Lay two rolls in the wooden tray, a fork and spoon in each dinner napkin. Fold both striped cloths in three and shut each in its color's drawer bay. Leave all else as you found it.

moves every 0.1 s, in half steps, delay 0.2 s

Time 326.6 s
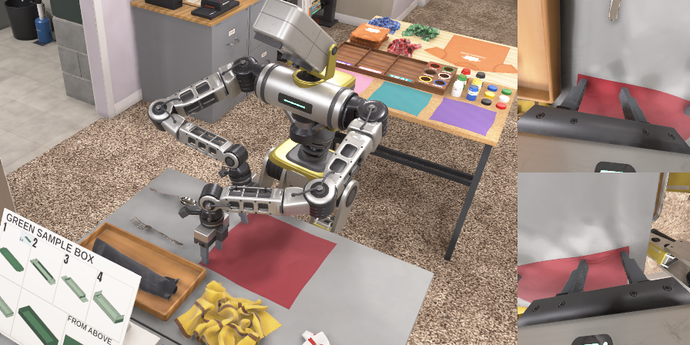C538 R506789568525596485550500587059e434726618 L479790524500600500550500587060e550726518

R451518527 L457502521
R458518523 L466502519
R468518516 L476502512
R481518509 L486502505
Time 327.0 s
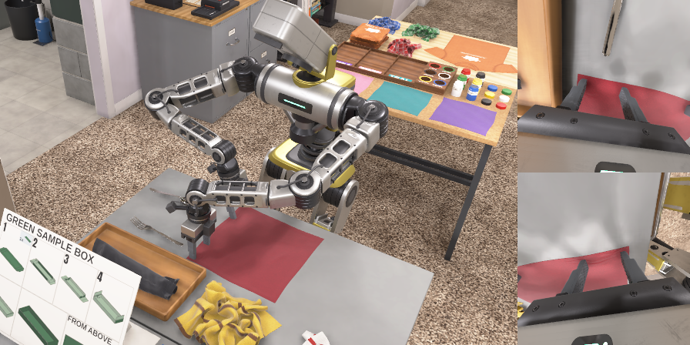C538 R498789573525596485550500587059e431722628 L470790529500600500550500587060e541725525

hold
hold
hold
R493506504503506503500 L500490500
R493494504506514500500 L500478500
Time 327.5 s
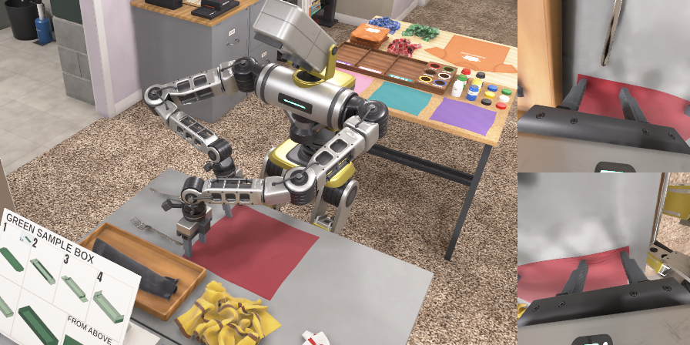C538 R496789574525596485550500587059e430722629 L468790530500600500550500587060e539725527

R499476501506524497500 L499466499
R501464499506530497500 L501462499
R499468499507534496500 L504468499
R494478500507534496503 L507478496500498500503
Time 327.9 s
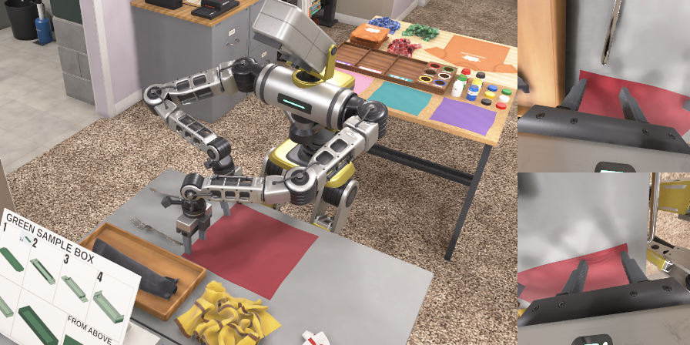C538 R495786574524596486561496579060e430721630 L468784529500600500550500587060e540722525

R491482503509532497500 L513480493500494500500
R487484504510532499494 L520482492500492500496
R483484505510532499500 L526484489500490500500
R479484506510534499500 L529488487500486500492
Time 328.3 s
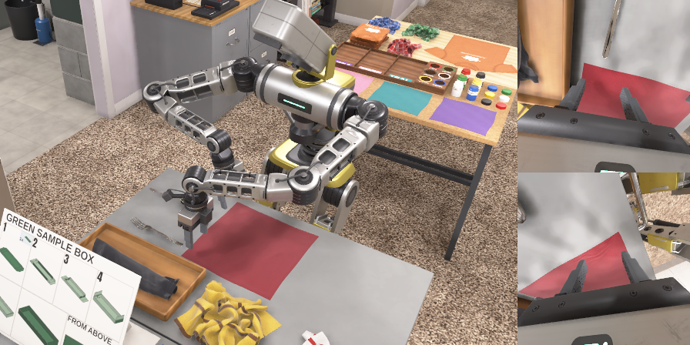C538 R494780574522596486579490561059e429719632 L471779528500600500547500588063e543721521

R474486508510534499500e494482517 L533488485500486500500
R471488508508532500496 L539490483501484499500
R469488508510532502500 L540490481501482499500e538496473
R467488509510532502497 L543490481500482500495
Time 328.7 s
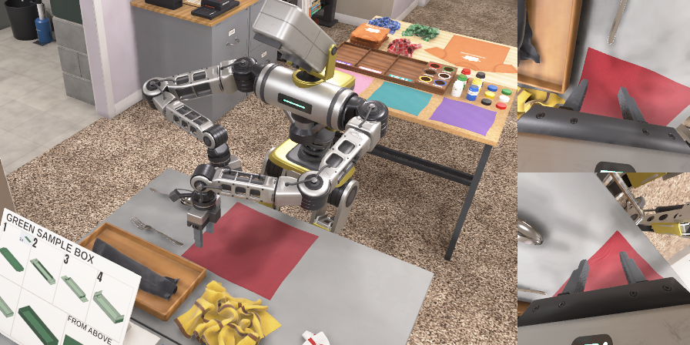C538 R489777576520597488592486538053e428716635 L477776525500600500538500592055e550722516

R466490510510532502500 L544490480500480500500
R466492510508534503500 L547492480501480499497
R464490509508534503500 L549492479501480499500
R464490509508532503495 L550494477500478500500
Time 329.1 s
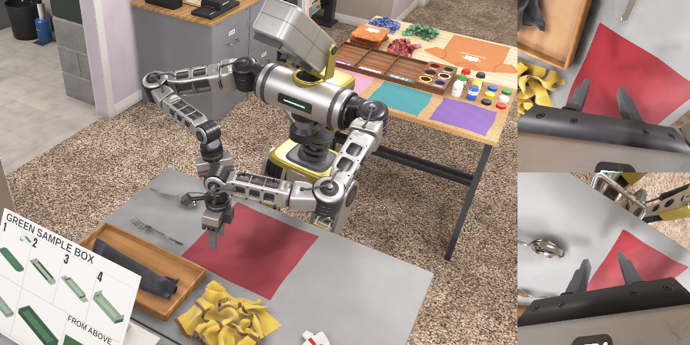C538 R481774578516598491598485512050e428713640 L487773521500600500524500597047e560721510

R463494510508532503500 L550494477500478500500
R464494512508534503500 L550496477500478500496
R466494510507534504500 L550496477500478500500
R467496509506532503496 L549494476501480499500
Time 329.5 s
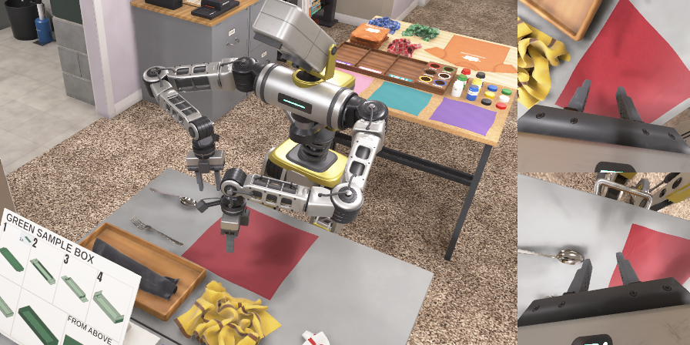C538 R473773580512599493598487486045e428711645 L498772516499600500508500600043e571722506

R469498508506532503500 L546494479501480499500
R471500508506534503500 L544494480500480500496
R476500506506534503500 L543494481500480500500
R477500508504534502500 L540496481500482497500e540490493
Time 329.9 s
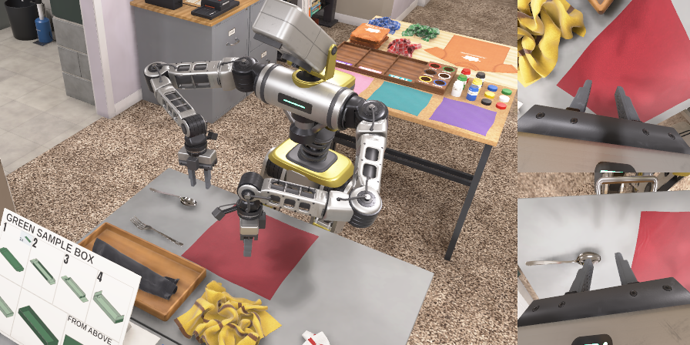C538 R466772582508600495592491461041e428710649 L509770511499600500492500600039e582722503

R479500506504534502500 L539496480500484497500
R479500504504534502496 L540494479500484500500
R479500504504534502500 L543496479500482500500
R477502505503534503496 L543494479500482500496
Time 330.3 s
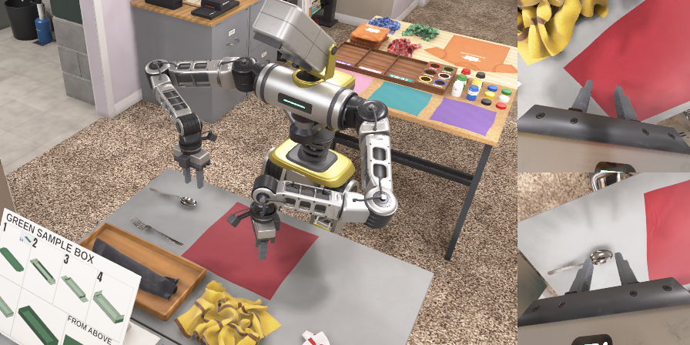C538 R461771584506600497578494438041e428709651 L518769507500600500478500598039e591721502

R477502505503534503500 L542494480500482500500
R479502504503534503500 L543496479500484500500
R480502505503534503500 L543498479500484500500
R480502505501534501500 L542498477501482499500
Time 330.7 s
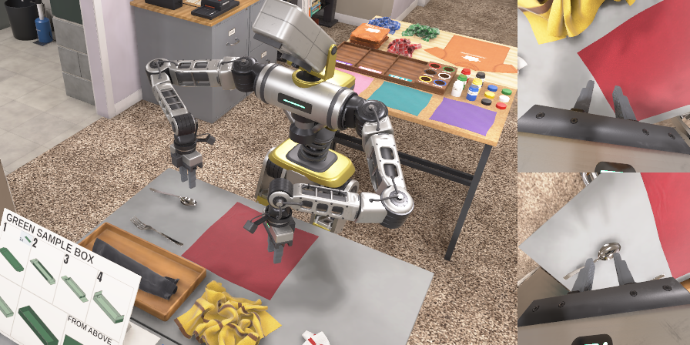C538 R456772585503600498559496420035e429709653 L527768502500600500465500594035e601720502

R479502504501534501500 L542496477501482499500
R480502505501534501497e501492504 L542496477500482500497
R482502504503532503507 L542498480500482500500
R482502504501534501500 L540498481500482500500
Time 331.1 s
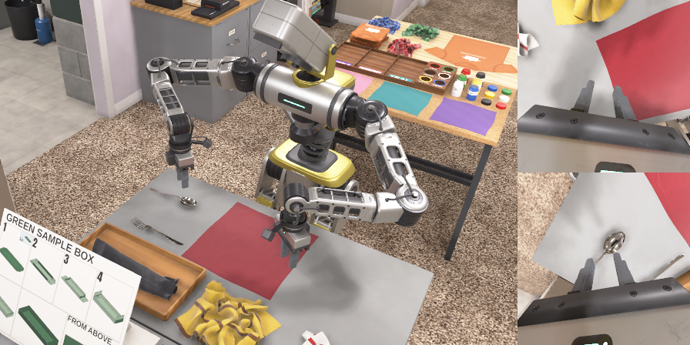C538 R452772586502600499536498407035e429708655 L537767497500600500453500588034e609718504

R484506504501534501500 L536498480500482500500
R486506505501534501500 L533498480500482500500
R486504502501534501500 L532498481500482500500
R486504502501534501503 L530498482500480500503
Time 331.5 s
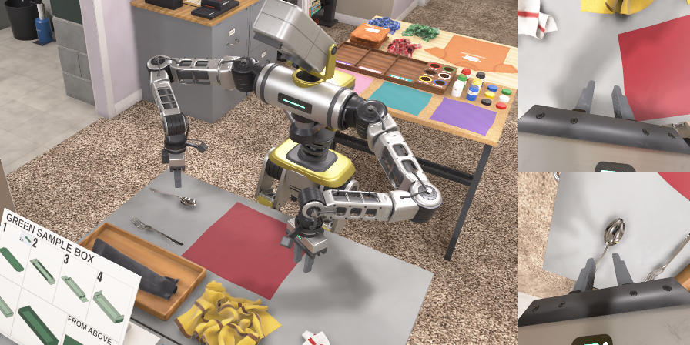C538 R448773587500600500511500401032e429708656 L545767493499600500441500581032e617717506

R487506504500534503500 L526498487500480500500
R490508504499534501495 L523498487499480499500
R493508504500534500500 L519500488499480499495
R493512504500534500500 L516500491500480500500
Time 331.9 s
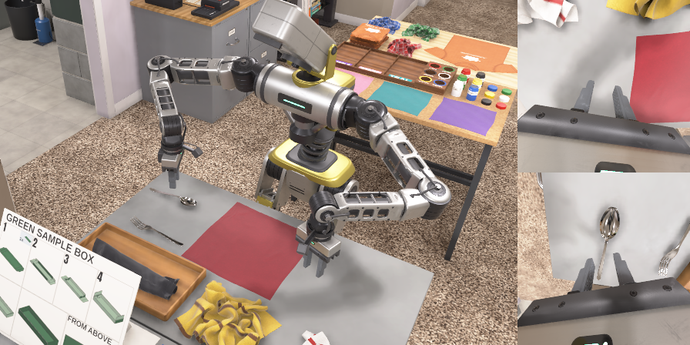C538 R445774587499600500484500401035e429708657 L551766489499600500429500571035e622715507

R494522503500534500500 L513500493500478500500
R496530504500532500500 L510500493500478500500
R497528503500526500500 L507500496500482500500
R497520500500518500500 L504500499500486500500
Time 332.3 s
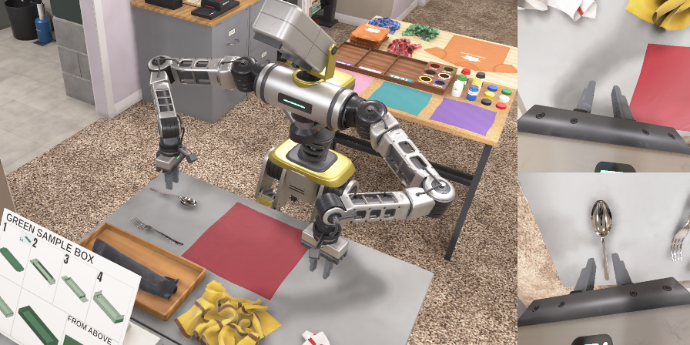C538 R444778588499600501459500409030e430710657 L555766487500600500419500558030e624715508

R500510500500510500500
hold
hold
hold
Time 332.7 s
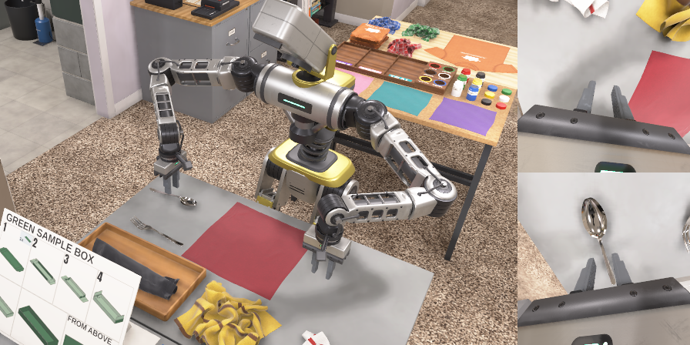C538 R443782588499600501448500414030e430711657 L555766487500600500414500551030e624715508

R500504500500500500496
R500510500500500500492
R501516499
R501520499
R501522499
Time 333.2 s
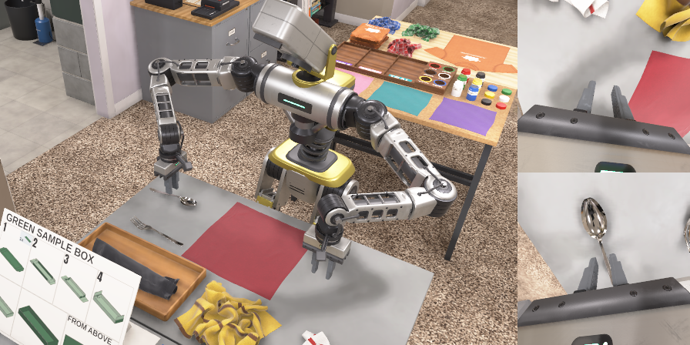C538 R443783588499600501449500414022e430711656 L555766487500600500414500551030e624715508

R499522499
R499518499
R500512500
R500506500
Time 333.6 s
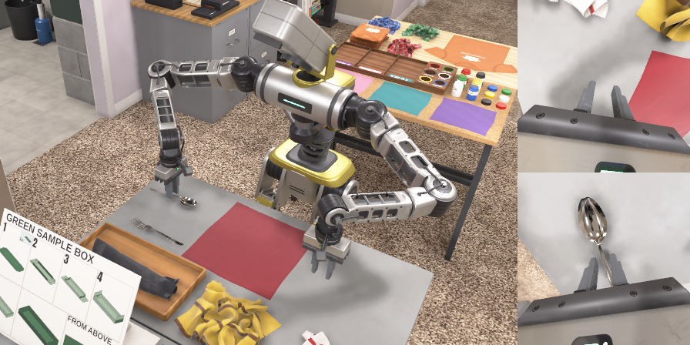C538 R443788588499600501449500414022e430713655 L555766487500600500414500552030e624715508

hold
hold
R499500501500500500478
hold
R500500500
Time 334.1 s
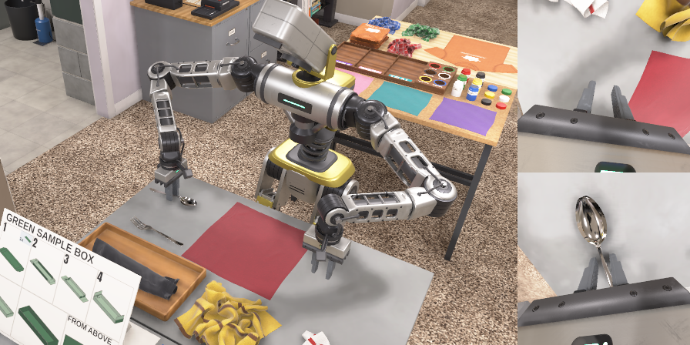C538 R444789588499600501449500414022e430713655 L555766487500600500414500552030e624715508

hold
hold
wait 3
R501484499500496500500e497488500
R504466499500492500500
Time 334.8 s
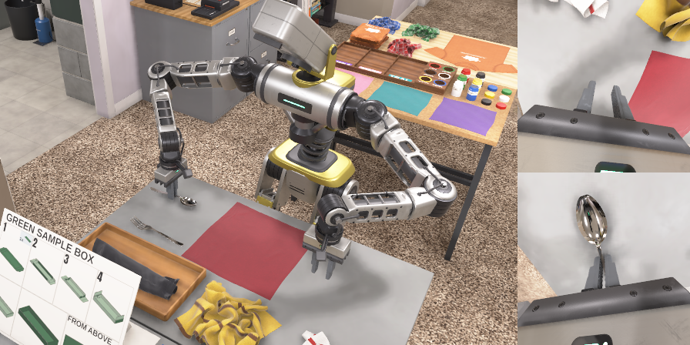C538 R443789588499600501449500414006e430713655 L555766487500600500414500552030e624715508

R509458497500484500500
R512458492500474500500
R516468488500468500500
R520480484500466500500
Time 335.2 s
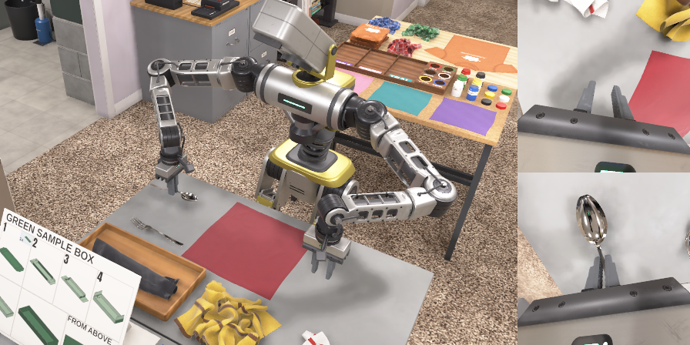C538 R445782587499600500457500410006e429710655 L555766487500600500414500552030e624715508

R522486479500466500500
R520488478500464500500
R522490477501464499500
R523492478501466499500
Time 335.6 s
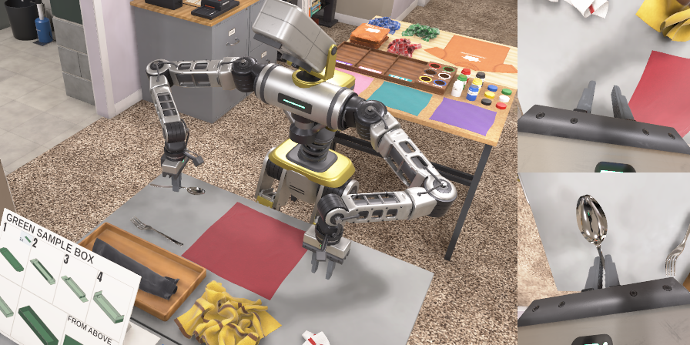C538 R449777584499600500482500402006e428711651 L555766487500600500414500552030e624715508

R523492475500466500500
R523494475500466500500
R523494475500466500500
R525496474500466500500
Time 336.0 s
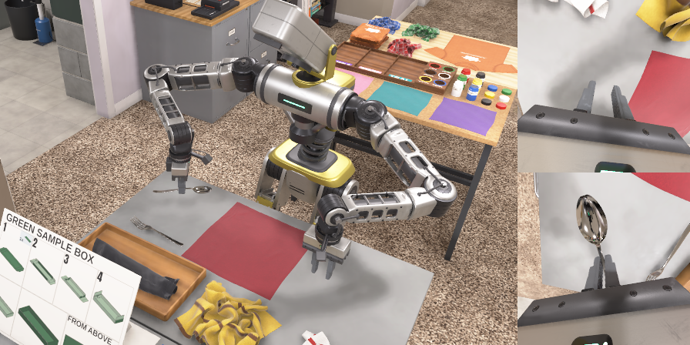C538 R454775578499600501509501400006e428712643 L555766487500600500414500552030e624715508

R525496474500464500500e500498462
R525496474500464500500
R523496472500466500500
R525498474500466500500
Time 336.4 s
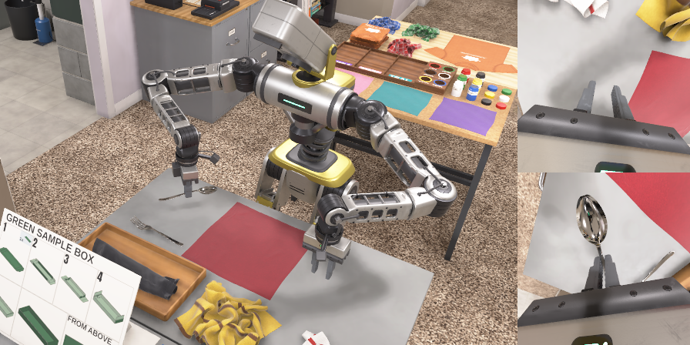C538 R460774573499600501536501407006e428712635 L555766487500600500414500551030e624715508

R525496474500466500500
R525498474500466500500
R525498474501466499500
R525498477501464499500
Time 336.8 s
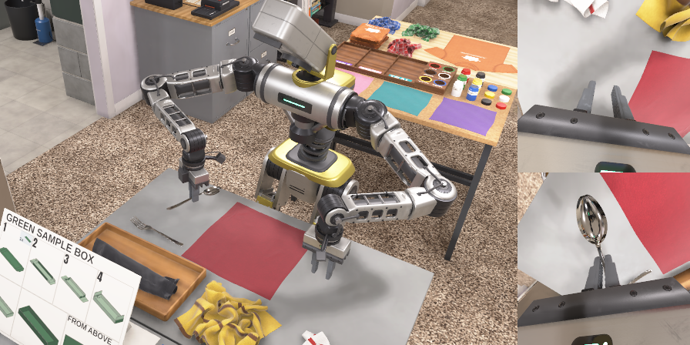C538 R465774567498600501559501419006e429713627 L555766487500600500414500552030e624715508

R525498477499464499500
R525500477499466499500
R526500475500466500500
R526500475500466500500
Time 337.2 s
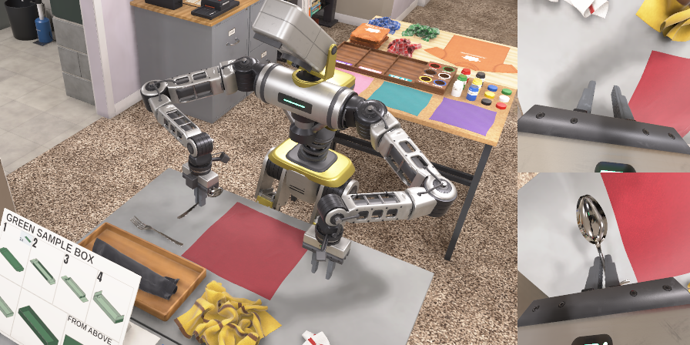C538 R470774561499600500578501438006e430714619 L555766487500600500414500552030e624715508

R526500475500466500500
R528500477500466500500
R528500477500466500500
R529500475500466500500
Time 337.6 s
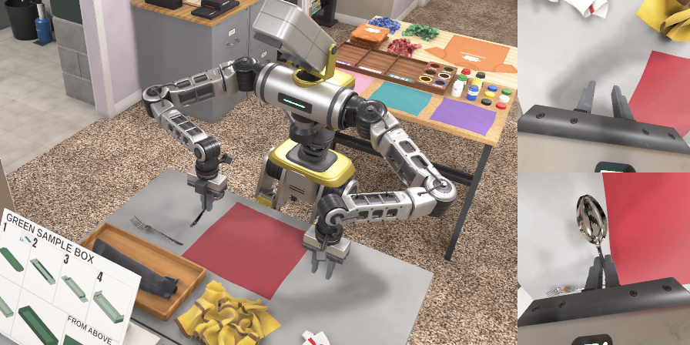C538 R476774556499600501592501461006e433715611 L555766487500600500414500552030e624715508

R529500475500464500500e514494465
R529500475500464500500e515490464
R529502475501466499500e518494464
R530502474501466499500e521498464
